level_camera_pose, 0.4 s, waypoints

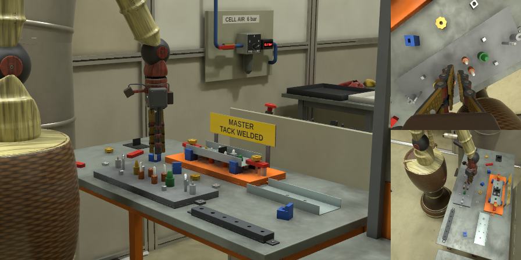R -110 419 1768, 1 100 -1, 19 -1 -98, 7. Base. Camera 530, 0 20 98, 100 0 0
R472605692501600499519499402007 B500500500

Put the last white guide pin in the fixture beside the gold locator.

R469610699500600500518500402007
